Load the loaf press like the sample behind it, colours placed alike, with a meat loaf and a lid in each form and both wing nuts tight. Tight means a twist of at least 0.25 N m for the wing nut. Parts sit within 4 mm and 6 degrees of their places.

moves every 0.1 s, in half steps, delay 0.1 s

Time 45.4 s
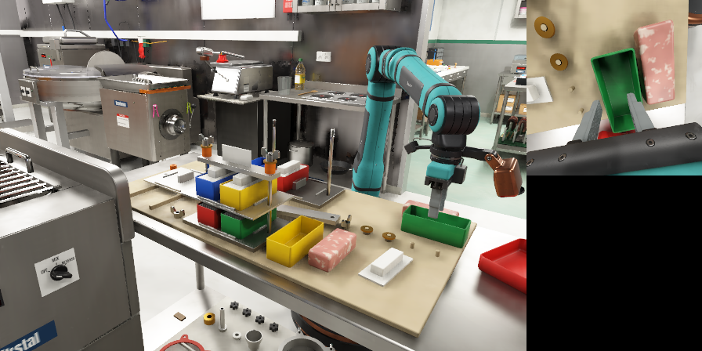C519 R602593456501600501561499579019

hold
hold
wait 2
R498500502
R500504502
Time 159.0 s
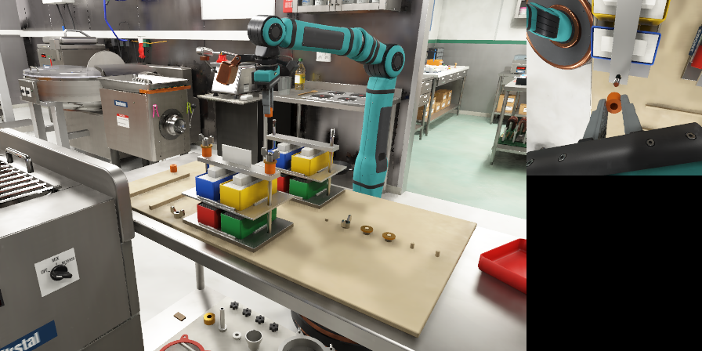C519 R504550544504599510470510405022

R533504483484500503500
R516508493
R504512498
R500512500
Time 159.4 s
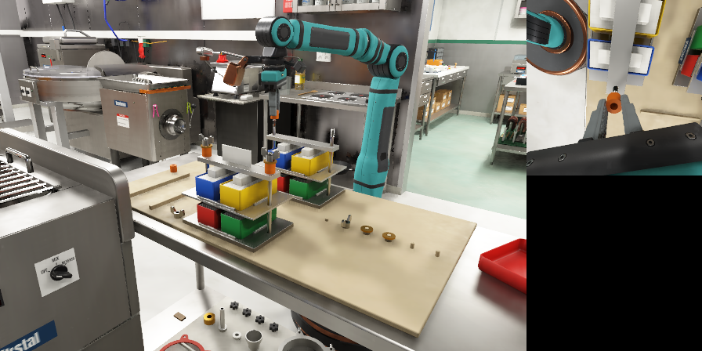C519 R508552542503600503470503405022

R502508502
hold
hold
hold
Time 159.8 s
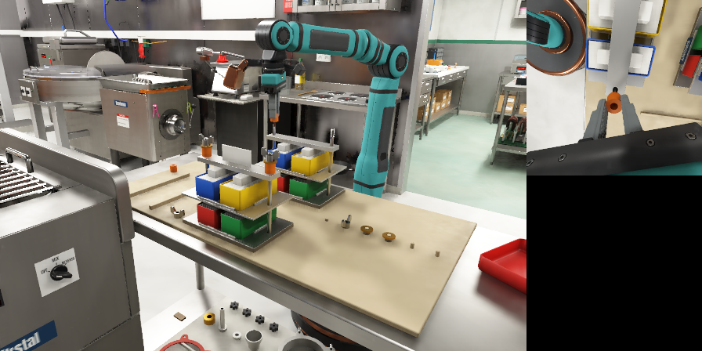C519 R508553542503600503470503405022

R502532502
R502562502
R502566504
R500542502
